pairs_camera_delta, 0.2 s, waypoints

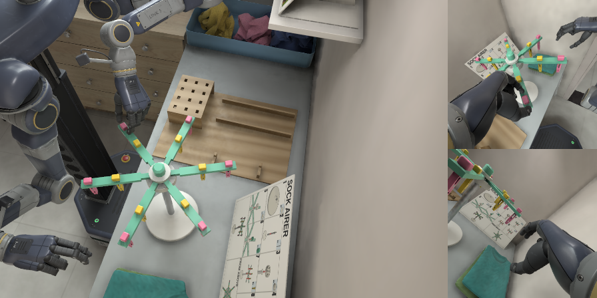R -358 263 807, 54 57 62, 84 -28 -46, 70, tips 15 4 125, 24 89 126, 6 89 125, -10 40 66, -21 39 60. L -274 -68 939, -33 67 67, -64 -68 36, 21, tips 15 -22 125, 15 -72 125, 7 -44 74, -10 -40 66, -21 -39 59. Base. Camera 1893, 3 -51 -86

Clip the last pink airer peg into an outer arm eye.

R: position x=+0 y=+0 z=+0 rotation rx=+0.0 ry=-0.1 rz=-0.2 grip=+1 thumb thumb_x=+0 thumb_y=-1 thumb_z=+0 index index_x=+0 index_y=+0 index_z=+0 middle middle_x=+0 middle_y=+0 middle_z=+0 ring ring_x=+0 ring_y=+0 ring_z=-1 little little_x=+0 little_y=+0 little_z=+0 | L: position x=+11 y=-29 z=-29 rotation rx=-0.2 ry=+0.3 rz=+0.2 grip=+13 thumb thumb_x=+0 thumb_y=+8 thumb_z=+0 index index_x=+0 index_y=-9 index_z=+0 middle middle_x=+0 middle_y=+0 middle_z=-1 ring ring_x=+0 ring_y=+0 ring_z=+0 little little_x=+0 little_y=+0 little_z=+0 | base forward=+1 left=+0 turn_left=+0.0
